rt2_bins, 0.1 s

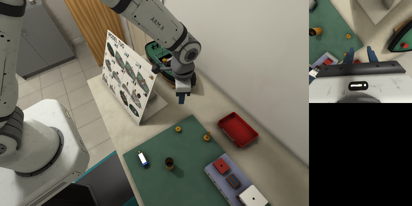R 572 -128 183, 0 0 -100, 63 78 0, 40. Base. Camera 307 -386 675, 28 50 -82, 79 -60 -10

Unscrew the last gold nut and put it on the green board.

0 141 141 130 128 128 104 162 128 128 128
